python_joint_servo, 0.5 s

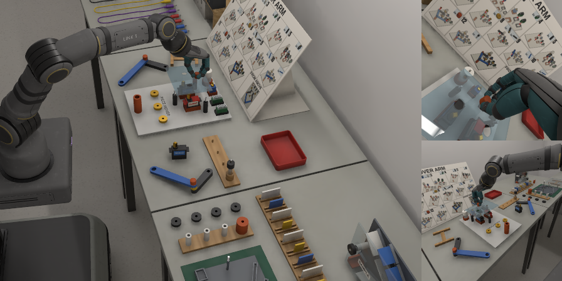R joints 35 27 64 88 -41 46 29, 562 129 104, 0 0 -100, 98 17 0, 4, tips 13 30 104, 17 52 105, 3 42 105. Torso joints 347. Camera 353 -1159 1134, 14 69 -71, 99 -16 4
arm.servo_j([0.608, 0.466, 1.113, 1.541, -0.722, 0.805, 0.503])
arm.gripper.move(0.004)
arm.move_thumb(0.013, 0.030, 0.104)
arm.move_index(0.017, 0.052, 0.105)
arm.move_middle(0.003, 0.042, 0.105)
torso.move(0.347)

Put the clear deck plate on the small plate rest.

arm.servo_j([0.300, 0.532, 0.994, 1.389, -0.866, 0.938, 0.742])
arm.gripper.move(0.000)
arm.move_thumb(0.014, 0.048, 0.097)
arm.move_index(0.017, 0.038, 0.099)
arm.move_middle(0.004, 0.037, 0.103)
